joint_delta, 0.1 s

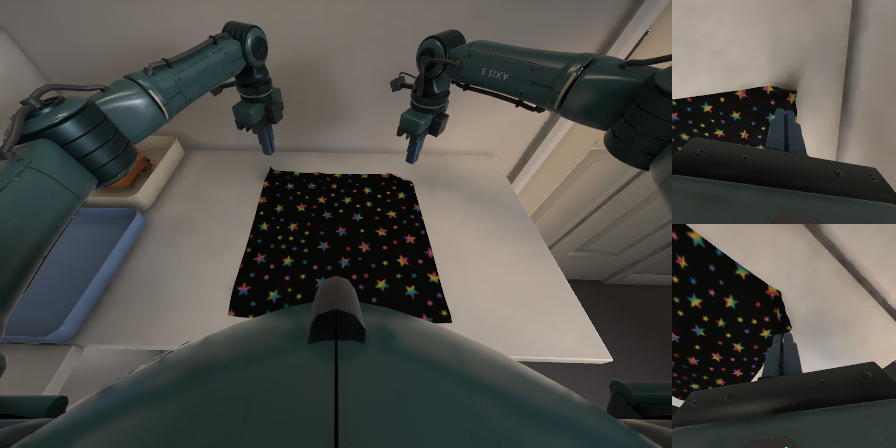R joints 94 24 -99 62 -85 85 -11, 594 -178 886, 1 -1 -100, 74 -67 2, 2. L joints 85 15 -78 46 79 -95 98, 620 160 891, -1 1 -100, 92 -38 -1, 2. Torso joints 330. Base. Head 0 52. Camera 105 0 1251, 62 0 -78, 0 -100 0

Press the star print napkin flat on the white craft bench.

R497496500508498496503504 L500492498489497503422504 B500500500 E501499
